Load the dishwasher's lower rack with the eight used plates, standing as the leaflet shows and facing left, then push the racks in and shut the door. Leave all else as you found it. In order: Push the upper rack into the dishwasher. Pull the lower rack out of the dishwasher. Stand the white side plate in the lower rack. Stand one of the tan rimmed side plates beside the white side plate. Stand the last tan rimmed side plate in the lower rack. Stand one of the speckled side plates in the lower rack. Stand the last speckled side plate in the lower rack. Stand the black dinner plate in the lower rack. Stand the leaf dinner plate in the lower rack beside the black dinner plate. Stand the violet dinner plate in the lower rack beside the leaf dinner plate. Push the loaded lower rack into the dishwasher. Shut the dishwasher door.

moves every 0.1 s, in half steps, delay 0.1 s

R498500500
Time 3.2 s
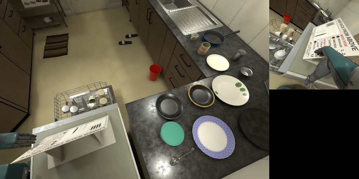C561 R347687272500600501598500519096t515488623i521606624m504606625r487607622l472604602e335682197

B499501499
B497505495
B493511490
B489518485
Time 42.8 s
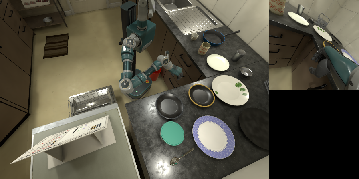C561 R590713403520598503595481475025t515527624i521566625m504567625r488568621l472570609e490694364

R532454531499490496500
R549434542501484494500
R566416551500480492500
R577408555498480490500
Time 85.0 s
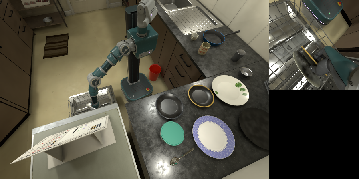C561 R410836354460588474573547549005t515532624i521554624m505551624r488551621l472553609e422710388

Rt500494500i500509501m499512501
Rl501506500
hold
R502496502r500501500
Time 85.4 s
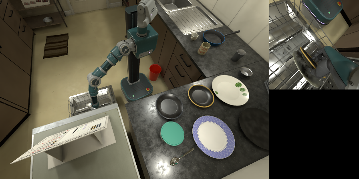C561 R410836354460588474573547549028t515523624i521567625m504567625r488567622l472567609e422710388

R504492501
R504484501
R507470503
R509456502
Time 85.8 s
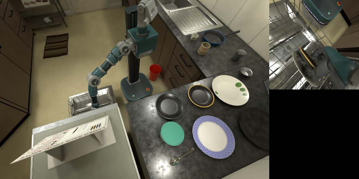C561 R411835353460588474573548549029t515523624i521567625m504568625r488568622l473570609e421708388

R511446504
R515438505
R522426510500502500500t500501500
R530414517500506502500t500502500
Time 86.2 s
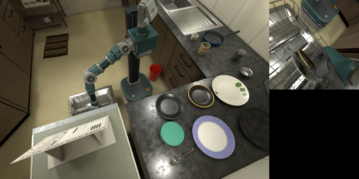C561 R413824354460588474573548549029t515524624i521567625m504568625r488568622l473570609e416698389

R539406521500508502500
R548404526502508502500
R556398528504510501500
R564392529504512499500
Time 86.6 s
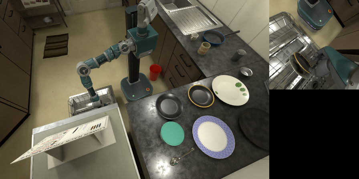C561 R420805358458588476575548546027t515525624i521567625m504568625r488568622l473570609e408682396

R573390529504514497500
R581392530506514497500
R587394528507514495500e485476539
R588398526507514495500
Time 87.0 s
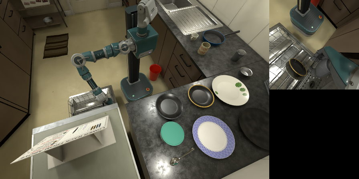C561 R437780365457589483580546539027t515526624i521567625m504568625r488568622l473570609e402670408

R590398526509516492500
R595398527508516490500
R594400525510516486500
R594402523509516484500
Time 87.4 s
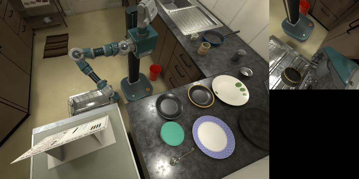C561 R454761370460591491585540533027t515526624i521567625m504568625r488568622l473570609e401668412

R593402517509516484500
R594402511509518482500
R593402507510518478500t500501500
R591398507510518476500
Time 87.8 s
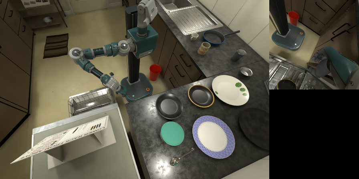C561 R473740374470596500593529524027t515526624i521567625m504568625r488568622l473570609e401669411

R587392506507518474500
R584386503507520470500r500499500l500499500
R580384495504522469500m500499500
R577386488502522469500
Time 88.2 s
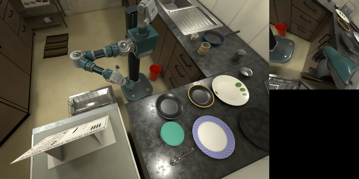C561 R492718376488599507599511512026t515526624i521567625m504568625r488568622l473570609e403671406

R583392486500524469500
R591400487498524470500
R600418489495524472500e537506436
R604436493496522476500
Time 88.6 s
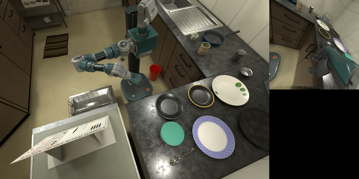C561 R512694373513599506599487493025t515526624i521567625m504567625r488567622l473569609e410674392

R607456494494520479500
R607470494494518481500
R607480496495518483500
R610486500493518483500
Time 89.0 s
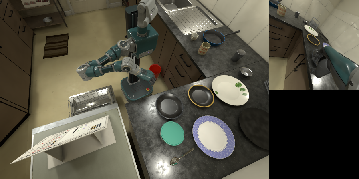C561 R532686371526597500595475481025t515526624i521567625m504567625r488567622l473569609e421676379

R613490503493516485500
R613494507493514485500
R616498509493516487500
R620502510493516487500e611476451
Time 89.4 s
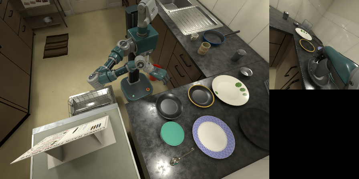C561 R555683371535593492589464472025t515526624i521567625m504567625r488567622l473569609e442678363

R626508509492516487500e619476459
R628514509491516485500
R624516509492516487500
R607514508492514489500
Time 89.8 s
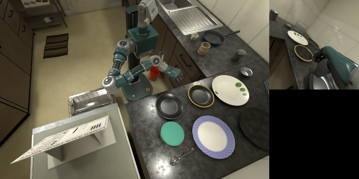C561 R581684372543589483581454464025t515526624i521567625m504567625r488567622l473569609e469676354

R576510506495510493500
R547508503497506496500e547506501
R523506502
hold
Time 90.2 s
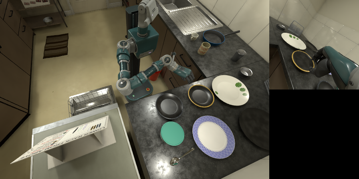C561 R598686373546586476576448460025t515526624i521567625m504567625r488567622l473569609e487678354

hold
hold
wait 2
R501502504
hold
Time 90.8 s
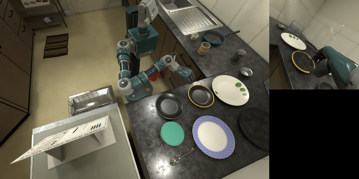C561 R599687373546586476575448460025t515526624i521567625m504567625r488567622l473569609e488678354

hold
hold
R511544494494500491500
R522588486491500483500
R524610485491500483500e486598515
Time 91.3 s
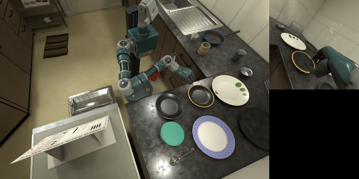C561 R600690372548584475574446461025t515527624i521567625m504567625r488567622l473569609e488682354

R524598487491500483500e489586518
R530574488494500489500
R536548485497500494500
R535522483
